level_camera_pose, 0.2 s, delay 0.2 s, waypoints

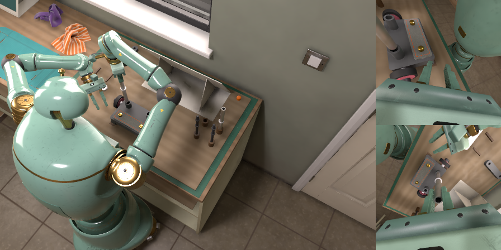R -282 1154 868, 0 100 1, -32 -1 95, 17. L -396 1339 843, 37 65 -67, -88 0 -48, 30. Base. Camera 2248, 0 88 48, 100 0 0
R430788467500600501468499595017 L401835461537565433412500452030 B500500500

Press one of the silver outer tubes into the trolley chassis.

R431790467500600501468499595000 L401835461538565433413500451030
